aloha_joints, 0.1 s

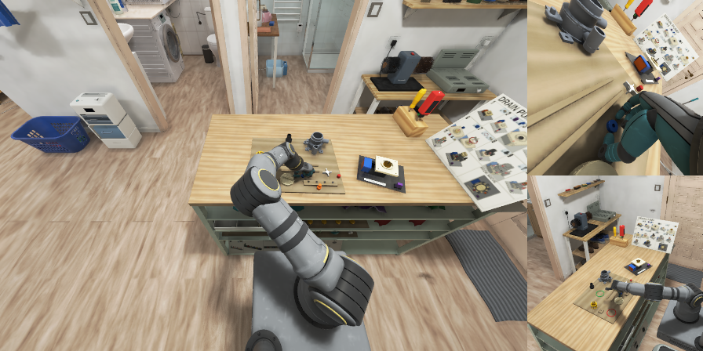R joints -53 62 -57 95 16 46 85, 513 -20 6, 0 0 -100, 13 -99 0, 16, tips 14 19 90, 14 60 91, 5 36 63. Torso joints 594. Base. Head 0 53. Camera 14 159 678, 60 0 -80, 0 -100 0
[-0.928, 1.088, -1.000, 1.664, 0.276, 0.800, 1.492, 0.20, 0.014, 0.019, 0.090, 0.014, 0.060, 0.091, 0.005, 0.036, 0.063, 0.594, 0.000, 0.000, 0.000, -0.001, 0.924]

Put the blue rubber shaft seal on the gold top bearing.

[-0.927, 1.090, -0.997, 1.660, 0.278, 0.801, 1.492, 0.18, 0.014, 0.022, 0.090, 0.014, 0.057, 0.091, 0.005, 0.037, 0.063, 0.594, 0.000, 0.000, 0.000, 0.001, 0.924]
